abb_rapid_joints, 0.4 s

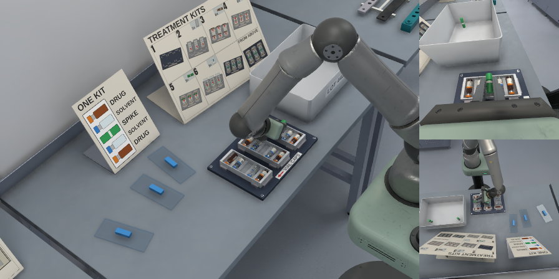R joints -25 37 2 114 -50 69 152, 460 41 64, 2 -78 -63, -100 -3 0, 15. Torso joints 526. Camera -238 1083 1312, 48 -50 -72, -77 -64 -6
MoveAbsJ [-25.3,36.7,2.5,113.7,-50.4,68.8,152.0], vmax, fine, tool0;
g_MoveTo 14.5;
Set_torso [525.5];

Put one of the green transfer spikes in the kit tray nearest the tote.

MoveAbsJ [-25.3,36.8,2.4,114.0,-50.4,68.3,152.5], vmax, fine, tool0;
g_MoveTo 10.8;
